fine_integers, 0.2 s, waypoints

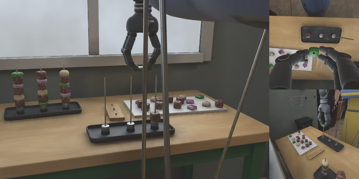R 668 -71 235, 1 0 -100, 13 99 0, 29, tips 0 -27 176, 15 25 178, -15 25 178. Camera -246 346 414, 89 -38 -26, -39 -92 2
66783,-7110,23519,1971,31302,-2,2934,0,-2708,17646,1517,2470,17771,-1517,2482,17808

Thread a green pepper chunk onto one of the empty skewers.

65628,-3695,23698,1706,31327,2,1472,0,-1951,17418,1517,1870,17671,-1517,1782,17608
